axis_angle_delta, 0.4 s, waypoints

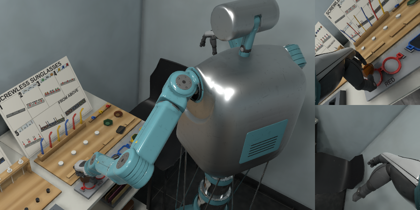R 485 -201 309, 0 0 -100, 100 0 0, 96, tips 15 -12 123, 21 106 124, 4 106 125. L 185 539 35, 2 -2 -100, -86 -50 -1, 24, tips 16 -20 107, 16 -73 108, 6 -44 67. Base. Camera -757 773 1264, 66 -38 -65, -45 -89 7

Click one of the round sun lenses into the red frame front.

right position: 0.0 0.0 0.0
left position: -1.6 -0.8 -1.0; rotation: -0.82 -0.32 -0.48 0.4; gripper: 2.0; thumb: 0.0 -0.2 -0.1; index: 0.0 0.3 -0.1; middle: 0.0 -0.1 0.0
base: 0.0 0.0 0.0
